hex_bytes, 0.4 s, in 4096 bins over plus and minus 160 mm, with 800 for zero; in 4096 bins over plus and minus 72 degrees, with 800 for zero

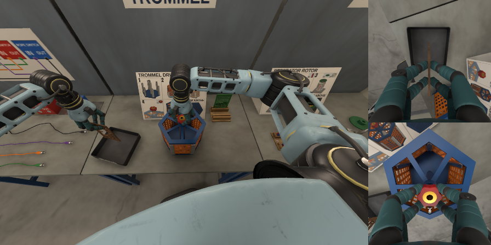R -10 464 330, 0 100 0, 88 0 -48, 22, tips 19 -19 130, 19 20 130, -19 18 130, -19 -18 130. L -379 454 290, 0 100 0, 26 0 97, 0, tips 19 6 131, 19 -8 130, -19 -8 130, -19 6 130. Base. Camera 695, 0 83 55, 100 0 0

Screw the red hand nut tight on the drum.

8037FC7FC7FC7FD97EEF0800800800800800800800800800800800800800800800800800800FFF800800800800800800800800800800800800800800800
